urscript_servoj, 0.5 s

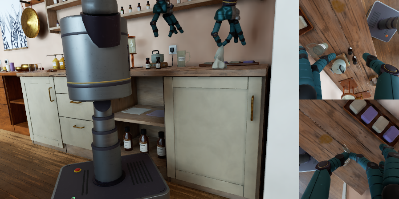R joints -2 57 13 76 -13 45 22, 826 66 1070, 6 37 -93, 100 -9 3, 0, tips 0 -15 233, 37 124 232, 0 11 234, -37 139 227. L joints -11 13 -28 121 -20 43 18, 518 379 1172, 1 0 -100, -94 -35 -1, 104, tips 0 68 232, 37 -160 210, 0 -65 234, -37 -164 207. Torso joints 241. Camera -14 -1203 992, 24 95 -20, 97 -25 -5
servoj([-0.0342, 0.9946, 0.2229, 1.3204, -0.2312, 0.7810, 0.3847]) # right
rq_move(255) # right
set_thumb([0.000, -0.015, 0.233]) # right
set_index([0.037, 0.124, 0.232]) # right
set_middle([0.000, 0.011, 0.234]) # right
set_ring([-0.037, 0.139, 0.227]) # right
servoj([-0.1892, 0.2271, -0.4879, 2.1104, -0.3444, 0.7431, 0.3127]) # left
rq_move(123) # left
set_thumb([0.000, 0.068, 0.232]) # left
set_index([0.037, -0.160, 0.210]) # left
set_middle([0.000, -0.065, 0.234]) # left
set_ring([-0.037, -0.164, 0.207]) # left
set_torso([0.241])

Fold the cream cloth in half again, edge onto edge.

servoj([-0.0341, 0.9936, 0.2227, 1.3220, -0.2314, 0.7808, 0.3848]) # right
rq_move(254) # right
set_thumb([0.000, 0.015, 0.217]) # right
set_middle([0.000, -0.033, 0.210]) # right
set_ring([-0.037, 0.143, 0.224]) # right
servoj([-0.1900, 0.2269, -0.4878, 2.1107, -0.3451, 0.7432, 0.3138]) # left
set_thumb([0.000, 0.067, 0.232]) # left
set_index([0.037, -0.165, 0.205]) # left
set_ring([-0.037, -0.163, 0.207]) # left
